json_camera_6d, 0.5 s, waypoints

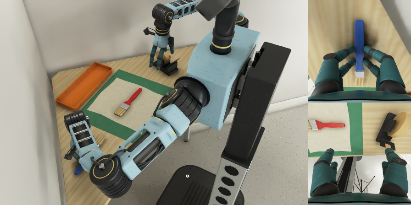R 35 -202 1388, 0 69 72, 50 -63 60, 112, tips 19 -66 131, 19 66 131, -19 66 131, -19 -66 131. L -269 219 1213, 0 69 72, -90 -31 30, 18, tips 19 17 132, 19 -18 131, -19 -17 132, -19 17 131. Base. Camera 1884, 0 -69 -72
{"right": {"position": [0.035, -0.202, 1.388], "rotation": [-0.867, -0.360, 0.345, 0.498, -0.625, 0.601], "gripper": 0.112, "thumb": [0.019, -0.066, 0.131], "index": [0.019, 0.066, 0.131], "middle": [-0.019, 0.066, 0.131], "ring": [-0.019, -0.066, 0.131]}, "left": {"position": [-0.269, 0.219, 1.213], "rotation": [-0.435, 0.649, -0.624, -0.900, -0.314, 0.302], "gripper": 0.018, "thumb": [0.019, 0.017, 0.132], "index": [0.019, -0.018, 0.131], "middle": [-0.019, -0.017, 0.132], "ring": [-0.019, 0.017, 0.131]}, "base": [0.000, 0.000, 0.000]}

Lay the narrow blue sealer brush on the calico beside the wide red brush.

{"right": {"position": [0.035, -0.202, 1.388], "rotation": [-0.867, -0.360, 0.345, 0.498, -0.625, 0.601], "gripper": 0.112, "thumb": [0.019, -0.066, 0.131], "index": [0.019, 0.066, 0.131], "middle": [-0.019, 0.066, 0.131], "ring": [-0.019, -0.066, 0.131]}, "left": {"position": [-0.265, 0.201, 1.203], "rotation": [-0.435, 0.649, -0.624, -0.900, -0.313, 0.302], "gripper": 0.000, "thumb": [0.019, 0.003, 0.126], "index": [0.019, 0.003, 0.122], "middle": [-0.019, 0.003, 0.122], "ring": [-0.019, -0.003, 0.122]}, "base": [0.000, 0.000, 0.000]}
